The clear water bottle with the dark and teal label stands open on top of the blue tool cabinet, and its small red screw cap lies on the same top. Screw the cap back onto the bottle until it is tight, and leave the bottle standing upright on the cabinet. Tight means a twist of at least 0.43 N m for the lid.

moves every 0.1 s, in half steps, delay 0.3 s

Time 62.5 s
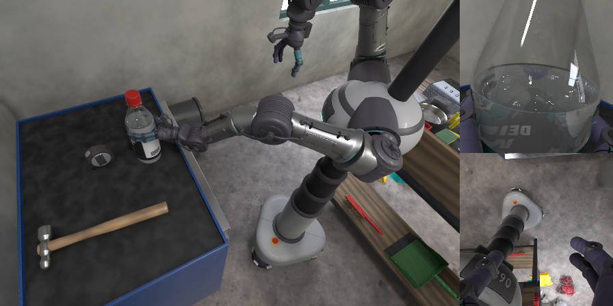C553 R537590385501600500453501588055t500467596i508533597m492532597e585553413 L441629364402499520520501598061t500535596i508461598m492462597e525596342

hold
hold
L502504500t500467494i500518501m500533497
Lt500488500i500506501m500511501
Lt500501500i500500501m500500501
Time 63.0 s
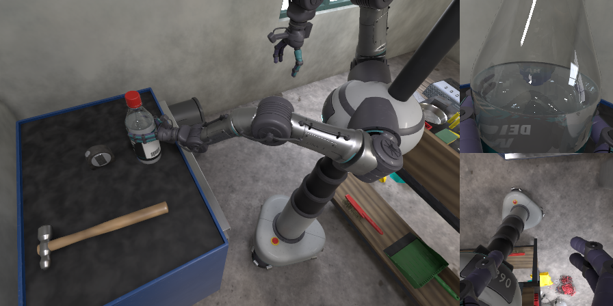C553 R537590385501600500453500588055t500467596i508533597m492532597e585553413 L441629364402499520520501598061t500534596i508461598m492462597e525597342

Li500500501m500500501
Li500500501m500501500
Lt500499500m500501500
Lt500500501i500500501m500499500
Lt500506501i500498501m500495501
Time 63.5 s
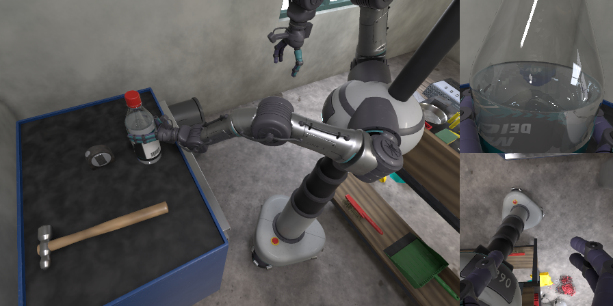C553 R537590385501600500453500588055t500467596i508533597m492532597e585553413 L441629364402499520520501598069t500538596i508458598m492459597e525597342

Lt500512500i500497500m500492500
Lt500512498i500497499m500493499
Lt500506499i500498499m500497499
hold
Lt500499500m500501500
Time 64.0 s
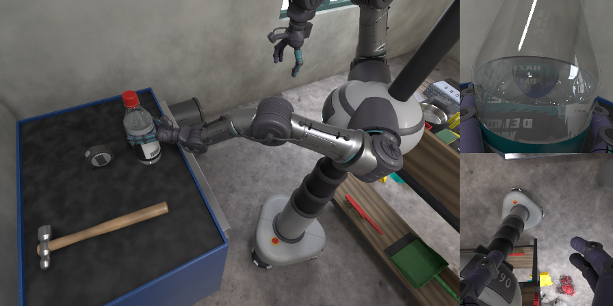C553 R537590385501600500453500588055t500467596i508533597m492532597e585553413 L441630364402499520520501598083t500548597i508452598m492452597e525597342

hold
Lt500499500
hold
hold
Li500501500
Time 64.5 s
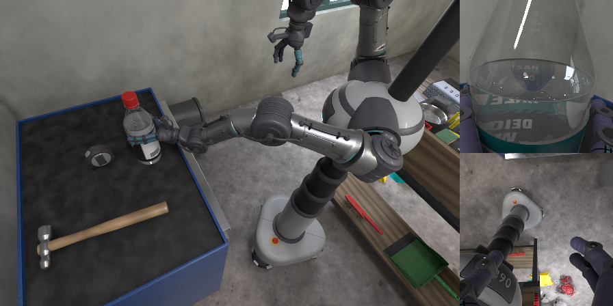C553 R537590385501600500453500588055t500467596i508533597m492532597e585553413 L441630364402499520520501598083t500550596i508449596m492451596e525597342

L502498500
L510498499i500502500
L521498497e505480507
L535498492
L550496490i500499500
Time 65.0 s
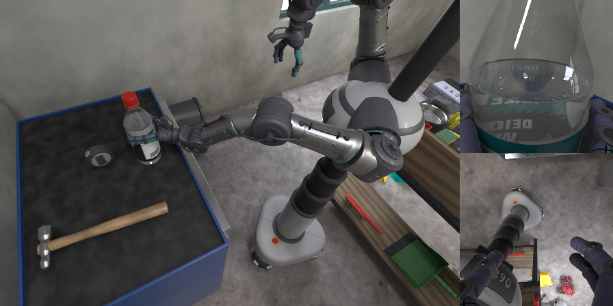C553 R537590385501600500453501588055t500467596i508533597m492532597e585553413 L441630364402499520520501598083t500550596i508450596m492451596e525597342

L564492488
L574488485
L581484484
L581480484
L566484488e524460501
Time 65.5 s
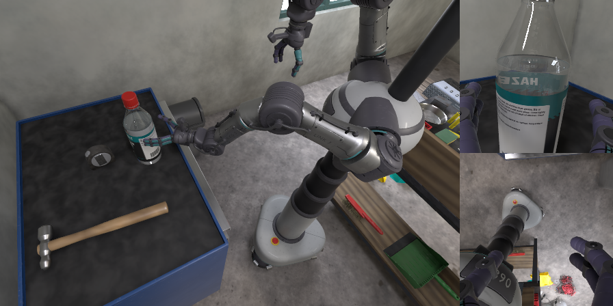C553 R537590385501600500453501588055t500467596i508533597m492532597e585553413 L453629361402499520520501598083t500550596i508450596m492451597e528587342

L543488491e518474504
L521494495
hold
hold
hold
